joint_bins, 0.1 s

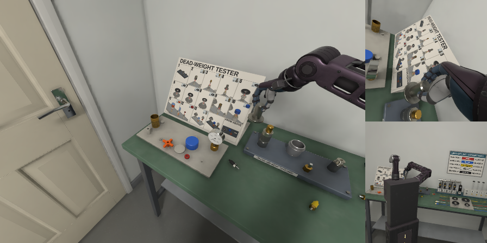R joints 117 68 -106 92 89 -63 19, 542 -338 209, 0 0 -100, 99 12 0, 23, tips 13 22 104, 20 57 105, 5 58 105, -9 35 47, -18 35 43. Torso joints 655. Base. Head -7 40. Camera 136 -14 506, 76 -9 -64, -12 -99 0

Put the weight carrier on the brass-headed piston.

127 134 129 126 128 127 122 24 128 128 128 128 128 128 128 128 128 128 128 128 128 128 128 128 128 128 128 128 128
